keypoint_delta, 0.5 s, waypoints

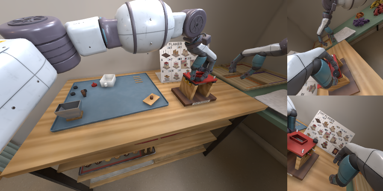R 530 234 500, -6 99 10, -22 -11 97, 45, tips 22 25 153, 29 90 155, 6 91 154. L 280 234 445, 0 100 0, -95 0 -31, 11, tips 13 -35 153, 32 -77 155, 9 -56 87. Camera 401, 0 62 78, 100 0 0

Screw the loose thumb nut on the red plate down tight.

R500500500499500504501501496t500499500 L500500500511500503490500496t510491498i493509498m500500500
